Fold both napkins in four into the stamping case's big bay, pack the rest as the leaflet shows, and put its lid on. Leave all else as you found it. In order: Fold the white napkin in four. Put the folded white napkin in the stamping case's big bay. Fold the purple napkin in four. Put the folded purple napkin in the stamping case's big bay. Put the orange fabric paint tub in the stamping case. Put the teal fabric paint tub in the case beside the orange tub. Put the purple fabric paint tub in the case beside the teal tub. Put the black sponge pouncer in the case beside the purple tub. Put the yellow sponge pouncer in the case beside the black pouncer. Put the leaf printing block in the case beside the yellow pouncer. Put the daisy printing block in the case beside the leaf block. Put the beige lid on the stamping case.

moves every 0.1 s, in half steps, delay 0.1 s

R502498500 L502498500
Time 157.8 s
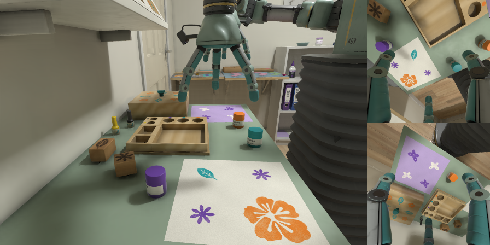C520 R538508441501600499487499401142t500418647i571541647m429541647e572462502 L516523360500600499513501599142t500582647i571459647m429459647e551467299

R502504500 L502504500
R502518500e498520498 L502518500e498520504
R502536500e498540498 L502536500e498540504
R504552500e498556498 L502550500e498556504
R502554500e498560498 L502554500e498560504
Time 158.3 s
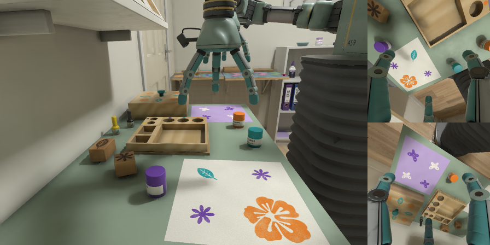C520 R538512441501600499487499401142t500418647i571541647m429541647e572467502 L516527360500600499513501599142t500582647i571459647m429459647e551472299

R502546500e498552498 L502544502e498552504
R502528500 L504528502
hold
hold
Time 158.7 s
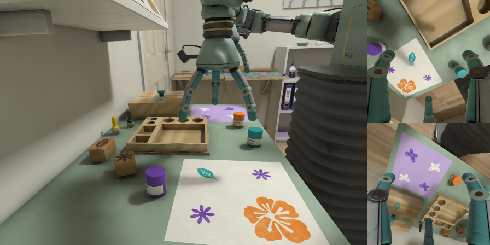C520 R538519441501600499487499401142t500418647i571541647m429541647e572473502 L516534360500600499513501599142t500582647i571459647m429459647e551478299

L502500500
hold
hold
hold
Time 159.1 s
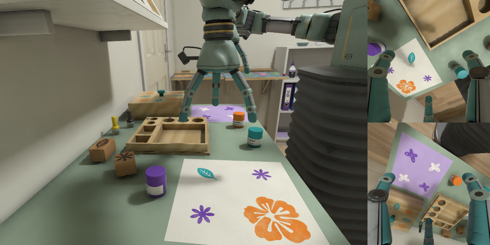C520 R538519441501600499487499401142t500418647i571541647m429541647e572474501 L516534360500600499513501599142t500582647i571459647m429459647e551478299

R504500494500494500500t500507500i494497500m506497500 L506498492500494500500t500493500i494503500m506503500
R505502484500486500500t500512500i490494500m510494500 L511498483500488500500t500488500i489506500m511506500
R509504470500474500500t500511500i490494500m510494500 L523498467500476500500t500489500i490506500m510506500
R510506456500464500500t500509499i491495499m509495499 L530496453500466500500t500491500i491506500m509506500
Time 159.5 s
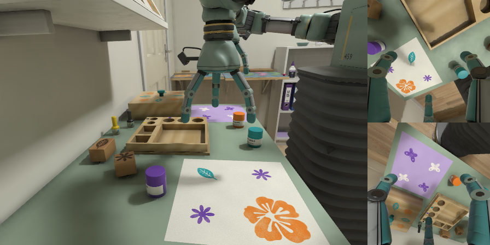C520 R538519440501600499491499400129t500427647i563536647m437536647e571474500 L517534359500600499509501600129t500573647i563464647m437464647e552479297

R510508446500456500500t500506500i491495500m509495500 L537496440500458500500t500494500i490506500m509506500
R511508441500452500500t500505500i490495500m510495500 L539494436500454500500t500495500i490506500m510506500
R513508439500450500500t500505500i490494500m510494500 L539494434500454500500t500495500i490505500m510505500
R513508439500450502500t500507500i490494500m510494500 L539494436500452500500t500493500i490505500m510505500
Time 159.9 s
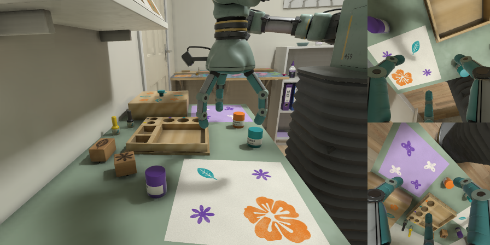C520 R540521432501600500515500401107t500436647i552530647m448530647e567473494 L522534349500600499487501599106t500565647i551471647m448470647e558480287

R513510439500450500500t500508500i490494500m510494500 L539496436500452500500t500492500i490506500m510505500
R511510441498450500500t500508500i490494500m510494500 L541496434500452500500t500492500i490506500m510506500
R511510441498450500500t500508500i490494500m510494500 L541496432500452500500t500492500i490506500m510506500
R513510441498450500500t500508500i490494500m510494500 L541496434498452500500t500491500i490506500m510506500
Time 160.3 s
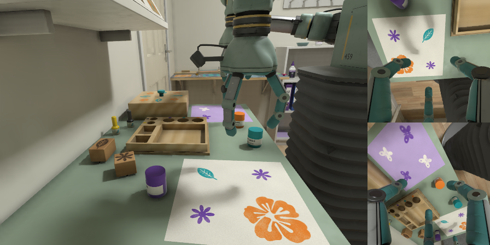C520 R541523422501600500541499409082t500445647i540523647m460523647e564473487 L528534339500600499461500592082t500555647i540477647m460477647e566482278

R512510443500450500500t500509500i489494500m511494500 L541494434498452500500t500491500i489506500m511506500
R512510443500450500500t500511500i489494500m511494500 L541494436500452500500t500489500i490506500m511506500
R512508443500450500500t500512500i495497500m505497500 L541494438500454500500t500488500i495503500m505503500
R511508441500448500500t500512500i496498500m504498500 L539496440500456500500t500488500i496502500m504503500
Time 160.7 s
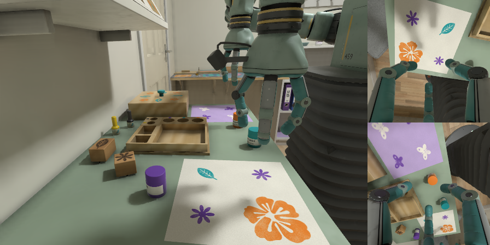C520 R543525413501600500565499424055t500457647i528516647m472516647e561472479 L534533328500600499438500579056t500543647i528484647m472484647e575483269

R514510443500450500500t500512500 L534496450500464500500t500491500i499501500m501501500
R511510441498450500500t500507498i489493496m511493496 L524496465500472500500t500493498i488507496m512507496
R511510441498450502500t500503500i499499500m501499500 L515498479t500496500i499501500m501501500
R511510441498450500500t500502500 Lt500493498i492504497m507504497
